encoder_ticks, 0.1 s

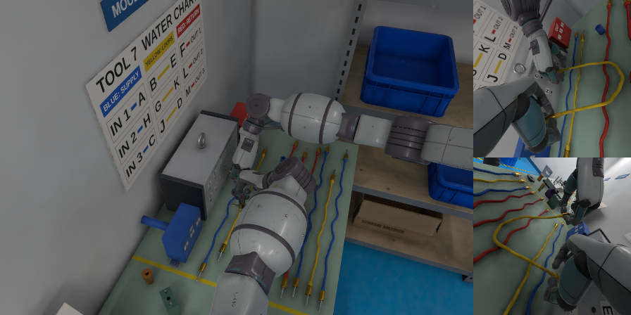R joints 58 24 -44 48 87 -79 -108, 799 -195 41, 24 9 -97, -34 94 0, 9, tips 24 37 133, 26 79 135, 8 54 92. L joints 67 18 -86 94 17 -83 48, 685 -62 103, 18 42 -89, -92 39 0, 2, tips 26 -40 134, 27 -68 136, 9 -56 78. Torso joints 569. Base. Camera 317 415 961, 43 -53 -73, -78 -62 0
2712,2320,1543,2599,3033,1149,814,9,24,37,133,26,79,135,8,54,92,2813,2257,1067,3122,2243,1101,2593,2,26,-40,134,27,-68,136,9,-56,78,569,0,0,2048

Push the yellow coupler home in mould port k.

2711,2322,1543,2601,3031,1152,817,3,24,42,133,26,75,136,8,55,93,2813,2256,1067,3123,2242,1100,2594,0,27,-54,128,31,-53,125,9,-56,79,569,0,0,2048
